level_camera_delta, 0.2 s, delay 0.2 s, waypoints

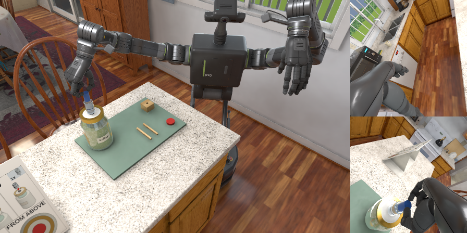R -337 553 718, 0 100 0, -54 0 -84, 8, tips 17 30 107, 18 62 108, 6 45 63, -10 42 56, -22 41 51. L 357 455 664, 0 100 0, 12 0 99, 96, tips 15 12 123, 21 -106 124, 4 -106 125, -13 -107 122, -28 -104 102. Base. Camera 832, 0 68 73, 100 0 0

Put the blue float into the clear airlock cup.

R500509498501500498492t500505497i501494497m500500500r500500500l500500500 L500500500500500500500 B500500500
